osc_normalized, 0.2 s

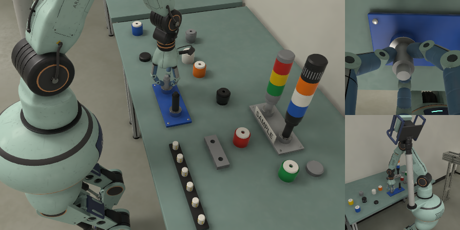R 329 159 55, 0 0 -100, -46 -89 0, 18, tips 0 -16 145, 18 4 145, -12 11 145. Base. Camera 134 -693 804, 17 66 -73, 97 -24 1

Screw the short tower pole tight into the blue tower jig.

[0.003, -0.001, 0.006, 0.000, 0.000, 0.000, 1.00, -0.006, -0.150, 0.106, 0.223, 0.056, 0.182, -0.150, 0.148, 0.165, 0.000, 0.000, 0.000]
